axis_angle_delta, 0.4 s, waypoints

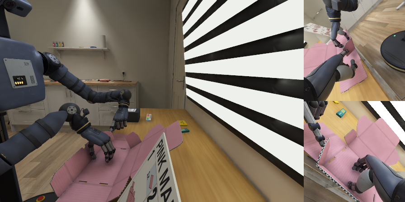R 453 -75 17, 0 -3 -100, 100 4 0, 40, tips 14 19 124, 20 71 124, 4 76 125, -12 77 122, -27 79 109. L 474 148 27, 0 0 -100, 12 99 0, 0, tips 32 -77 95, 26 -143 97, 5 -40 64, -10 -38 59, -22 -38 57. Base. Camera 653 -605 376, 1 98 -22, 100 -1 2

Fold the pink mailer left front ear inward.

right position: -0.1 -0.2 -1.4; rotation: -0.58 0.81 -0.07 1.1; gripper: 4.3; thumb: 0.1 0.0 0.0; index: 0.0 0.4 0.1; middle: 0.0 -0.1 0.0; ring: 0.0 0.0 0.0; little: 0.0 0.0 0.0
left position: -0.7 -4.0 0.8; rotation: 0.35 -0.16 0.92 0.6; thumb: 0.0 0.0 0.1; index: 0.2 -0.5 -0.9; middle: 0.0 0.0 0.1; ring: -0.1 0.1 0.0; little: 0.0 0.0 0.0
base: 0.0 0.0 0.0
